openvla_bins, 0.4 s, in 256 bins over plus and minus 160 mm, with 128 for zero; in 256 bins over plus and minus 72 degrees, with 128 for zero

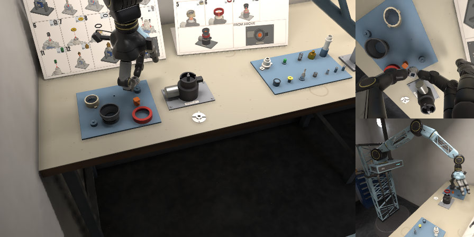R -126 -117 953, 2 66 75, 25 -73 63, 21, tips 0 -28 158, 30 106 170, 0 17 161, -30 106 170. Base. Camera 693, 0 -69 -73

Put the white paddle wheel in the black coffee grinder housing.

208 109 123 128 90 88 11 128 129 128 128 123 131 128 128 128 128 123 131 128 128 128
